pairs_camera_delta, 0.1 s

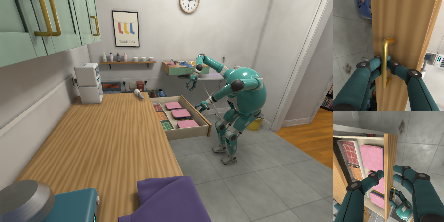R 243 -241 1608, -41 89 21, 83 28 48, 20, tips 0 -19 146, 12 18 147, -12 18 146. L 268 6 1446, -83 55 3, -49 -71 -50, 0, tips 0 1 143, 12 -4 147, -12 -5 146. Base. Camera 1433, 3 -90 -44

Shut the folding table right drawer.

R: position x=-1 y=+1 z=+0 grip=+1 thumb thumb_x=+0 thumb_y=+0 thumb_z=+0 index index_x=+0 index_y=+0 index_z=+0 middle middle_x=+0 middle_y=+0 middle_z=+0 | L: position x=-4 y=+0 z=-1 rotation rx=+0.0 ry=-0.1 rz=+0.2 thumb thumb_x=+0 thumb_y=+1 thumb_z=+1 index index_x=+0 index_y=+4 index_z=-1 middle middle_x=+0 middle_y=+4 middle_z=-1 | base forward=+9 left=+0 turn_left=+0.0
